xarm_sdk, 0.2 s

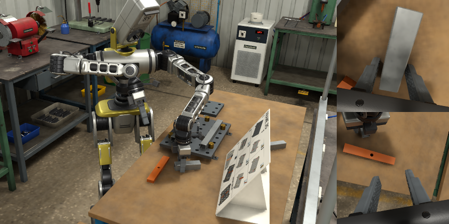R 522 0 234, 43 20 -88, 90 -14 41, 42. L 555 154 14, 0 0 -100, 99 -12 0, 44. Base. Camera 1787 -296 915, -86 26 -44, 27 96 4
right.set_servo_cartesian([522.0, 0.1, 233.6, 154.8, -13.9, 87.6])
right.set_gripper_position(323)
left.set_servo_cartesian([554.5, 154.4, 14.5, -180.0, -0.1, 83.4])
left.set_gripper_position(339)
base.move(0.0, 0.0, 0.0)

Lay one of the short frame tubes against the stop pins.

left.set_gripper_position(115)
